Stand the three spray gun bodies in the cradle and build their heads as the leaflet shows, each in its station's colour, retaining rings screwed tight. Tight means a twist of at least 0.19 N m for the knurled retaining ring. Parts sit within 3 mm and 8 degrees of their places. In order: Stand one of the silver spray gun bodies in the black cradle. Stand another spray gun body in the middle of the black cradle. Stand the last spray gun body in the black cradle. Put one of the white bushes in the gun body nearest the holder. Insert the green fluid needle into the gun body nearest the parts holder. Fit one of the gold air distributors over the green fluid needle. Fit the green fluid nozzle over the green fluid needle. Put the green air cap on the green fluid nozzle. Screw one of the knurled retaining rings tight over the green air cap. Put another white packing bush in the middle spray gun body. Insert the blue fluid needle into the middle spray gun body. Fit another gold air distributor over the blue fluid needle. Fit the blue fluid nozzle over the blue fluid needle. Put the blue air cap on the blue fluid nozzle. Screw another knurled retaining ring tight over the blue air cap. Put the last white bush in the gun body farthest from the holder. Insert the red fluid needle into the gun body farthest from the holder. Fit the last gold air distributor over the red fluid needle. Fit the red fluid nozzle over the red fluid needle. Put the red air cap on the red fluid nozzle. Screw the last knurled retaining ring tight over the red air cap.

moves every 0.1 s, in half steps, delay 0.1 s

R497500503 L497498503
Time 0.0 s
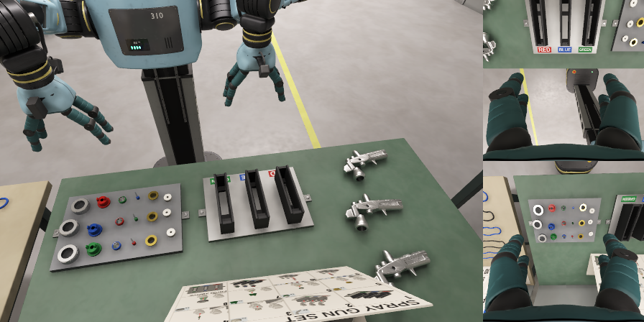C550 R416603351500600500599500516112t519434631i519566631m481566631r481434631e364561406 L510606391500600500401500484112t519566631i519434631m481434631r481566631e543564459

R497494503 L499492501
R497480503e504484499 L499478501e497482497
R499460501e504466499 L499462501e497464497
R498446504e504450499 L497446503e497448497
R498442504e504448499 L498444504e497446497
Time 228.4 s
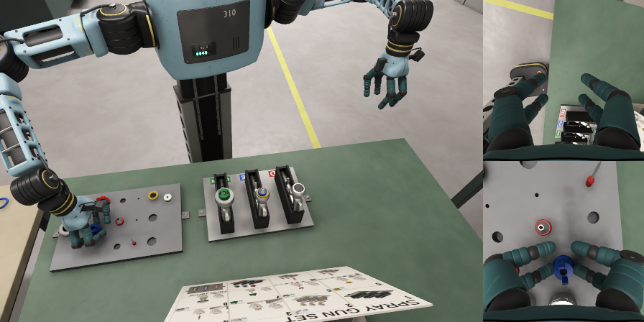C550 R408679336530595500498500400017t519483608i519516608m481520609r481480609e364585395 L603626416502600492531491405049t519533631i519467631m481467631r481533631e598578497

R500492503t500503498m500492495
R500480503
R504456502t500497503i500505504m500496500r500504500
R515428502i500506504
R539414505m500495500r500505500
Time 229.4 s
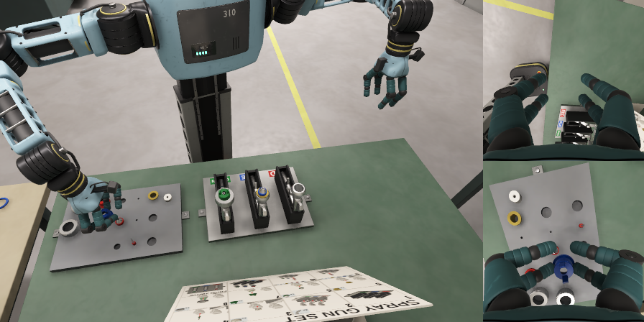C550 R424659337530595499498500400016t519484609i519516609m481519611r481481611e364584396 L603626416502600492531491405049t519533631i519467631m481467631r481533631e598578497

R622438514m500491495
R622438514r500509495e544482432 Le500502500
R621440513m500490494r500510494e554476428
R621442513e564468424
R624446513m500489493r500510493e574470423
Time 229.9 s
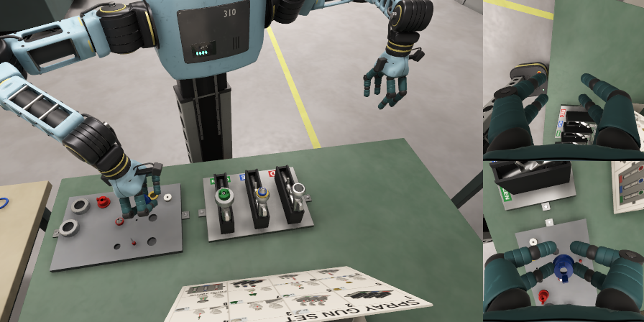C550 R451646340530595500498500400016t519484609i519516609m481519611r481481612e372581382 L603626416502600492531491405049t519533631i519467631m481467631r481533631e598578497

R627452513r500511492 Le496494501
R629462516m500488492
R632470516r500512492
R634480515m500488491r500512491
R635488513m500487491r500513491
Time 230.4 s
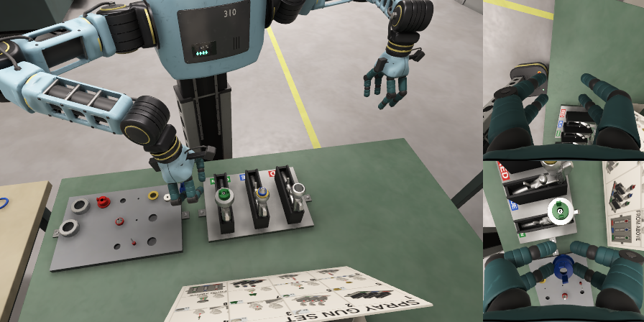C550 R479636342529596500498500400016t519484609i519516609m481519611r481481611e390574366 L603626416502600492531491405049t519533631i519467631m481467631r481533631e598577497

R635494513
R635498516m500486490r500514490
R628504514
R618512512r500515489
R592522509m500485489
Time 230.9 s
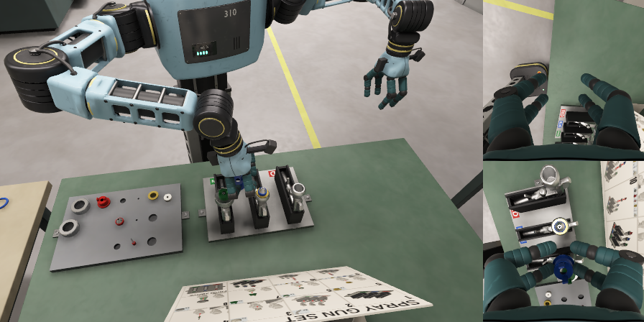C550 R509635345529596500498501400016t519484609i519516609m481519611r481481611e417573356 L603626416502600492531491405049t519533631i519467631m481467631r481533631e598577497

R556530506r500516488
R524528503m500484488e527508500
Rr500517487
Rm500483487
hold
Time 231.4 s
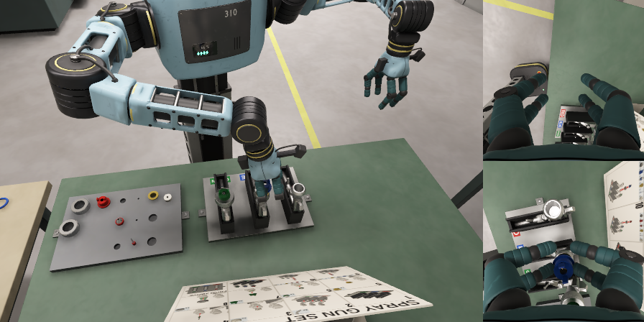C550 R522640346530595500498500400016t519484609i519516609m481519611r481481611e430575355 L603626416502600492531491405049t519533631i519467631m481467631r481533631e598577497

Rm500483486r500518486
Rm500482486
Rm500482485r500519485
hold
Rm500481484r500520484
hold
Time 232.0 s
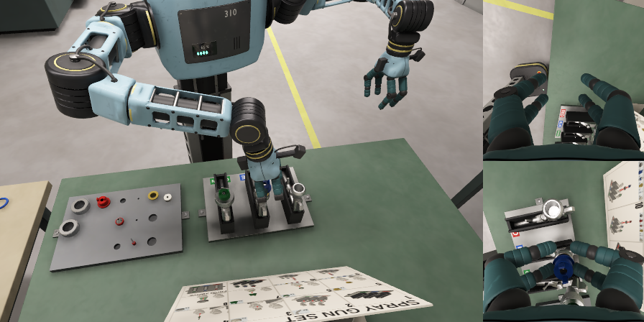C550 R522640346530595500498500400016t519484609i519516609m481519611r481481611e430575355 L603626416502600492531491405049t519533631i519467631m481467631r481533631e598577497

Rm500480484r500520483
Rm500480483r500521483
Rr500521482
Rm500479482
R496500501r500522481
R493500501m500479481
Rr500522480
R496498501m500478480r500523480
Rr500523479
hold
Rm500477479r500523478
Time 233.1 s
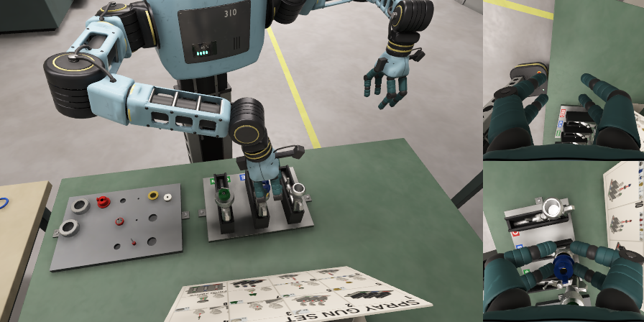C550 R521640346530595500498500400016t519484609i519516609m481519611r481481611e429575355 L603626416502600492531491405049t519533631i519467631m481467631r481533631e598577497

R499504501500502500500r500524478
R497510500499504501500m500477478
R497516500499506501500m500476478r500524477
R496518501r500525477
R497518503m500476477
R497518503
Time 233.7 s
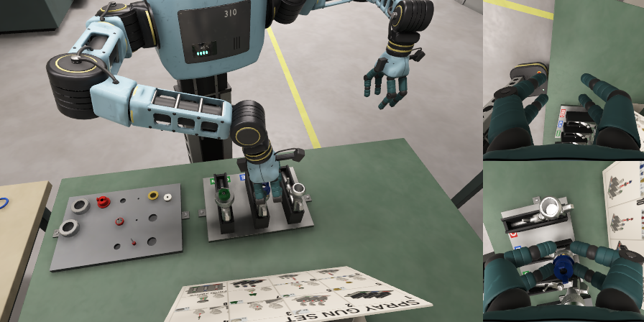C550 R521643346530595498495500400016t519484609i519516609m481519611r481481611e430575355 L603626416502600492531491405049t519533631i519467631m481467631r481533631e598577497

Rm500475477
R497506500r500526476
hold
Rm500475476
hold
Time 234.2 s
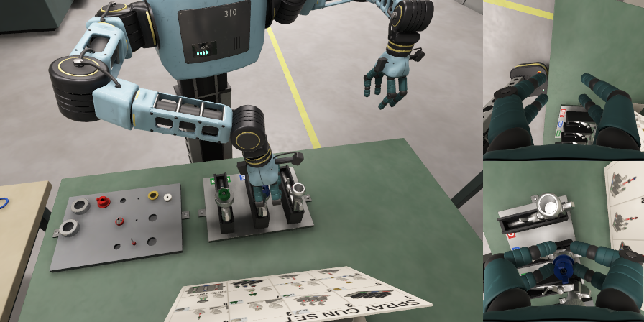C550 R521645346530596498495500400016t519484609i519516609m481519611r481481611e430576355 L603626416502600492531491405049t519533631i519467631m481467631r481533631e598577497

Rt500498500i500502500m500476477r500524477
Rt500489503i500512503m500482484r500518484
Rt500488504i500512504m500484486r500516486
Rt500491503m500485487r500515487
Rt500496501m500486488r500514488
Rm500488490r500513490
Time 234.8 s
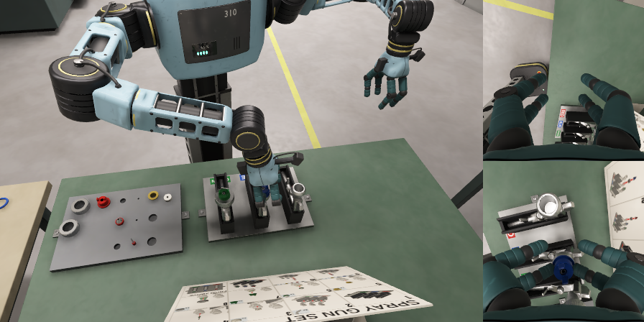C550 R521645346530595498495500400039t519472613i519527612m481519609r481481609e430577355 L603626416502600492531491405049t519533631i519467631m481467631r481533631e598577497

Ri500501500m500489491r500511491
Rm500490492r500510492
Rm500491494r500509494
Rm500493495r500507495
Rm500494496r500506496
Rm500496497r500504497
Rm500497499r500503499
Rm500499500r500501500
Rm500500501r500500501
Rm500502501r500499501
Rm500503502r500497502
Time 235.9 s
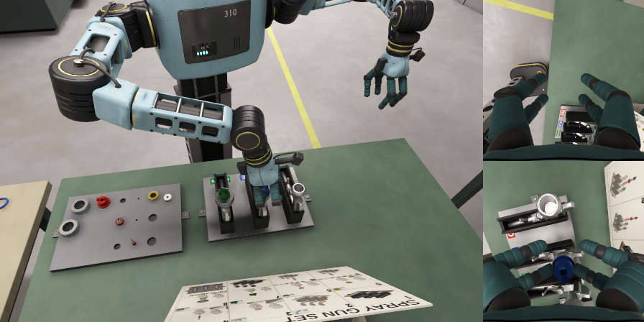C550 R521645346530595498495500400040t519472613i519528613m481520609r481480609e430577355 L603626416502600492531491405049t519533631i519467631m481467631r481533631e598577497

Rm500504502r500496502
Rm500505502r500495502
Rm500505502r500495502
Rm500504501r500496501
R497492503
